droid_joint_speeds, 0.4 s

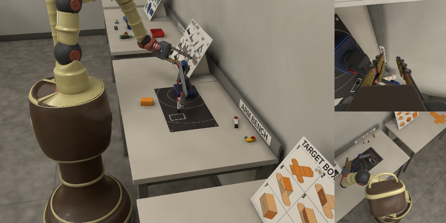R joints -34 11 52 91 -97 72 50, 633 92 192, 73 -64 -23, 33 3 95, 39. Torso joints 216. Base. Camera 194 -1495 901, 17 83 -53, 98 -20 0

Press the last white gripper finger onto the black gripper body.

[0.29, 0.14, -0.09, -0.42, 0.50, -0.15, 0.60, 0.70, 0.000, 0.000, 0.000, 0.000]
